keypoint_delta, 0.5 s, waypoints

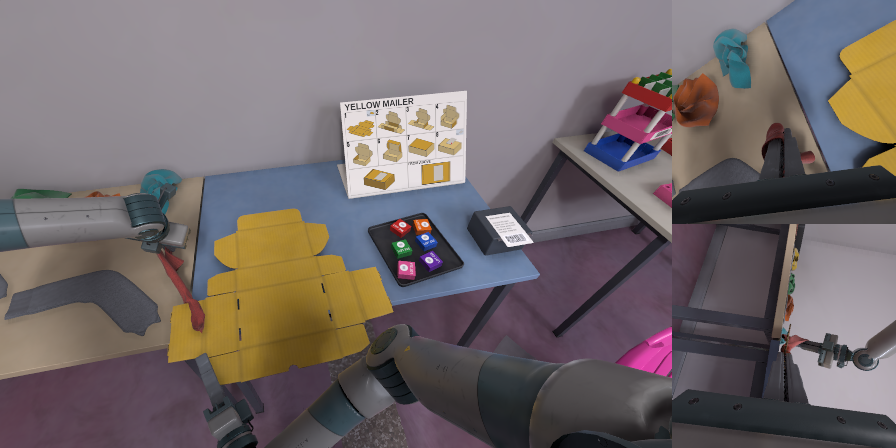R -287 721 266, -57 -1 82, 0 -100 0, 2. L -436 662 543, -26 87 43, 96 29 -1, 3. Base. Camera 1512, 0 73 69, 100 0 0

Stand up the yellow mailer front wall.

R500507499501497499500506499 L500499500495499500504502500 B500500500
